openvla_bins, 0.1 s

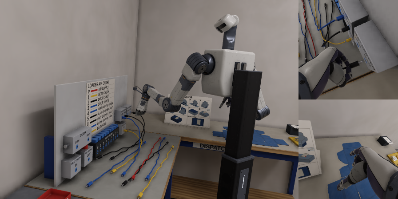R 648 62 2045, -29 86 42, 78 -5 63, 72, tips 15 -12 123, 15 105 124, 6 43 74, -10 40 66, -22 39 60. L -97 122 1852, -28 75 60, 23 -56 80, 0, tips 18 -36 107, 19 -50 108, 6 -45 62, -10 -44 56, -22 -42 51. Base. Camera 574, 7 -98 -16

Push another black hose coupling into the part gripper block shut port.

128 128 128 128 128 128 190 128 128 128 128 128 128 128 128 128 128 128 128 128 128 128 128 128 128 128 128 128 0 128 128 128 128 128 128 128 128 128 128 128 128 128 128 128 128 128 128
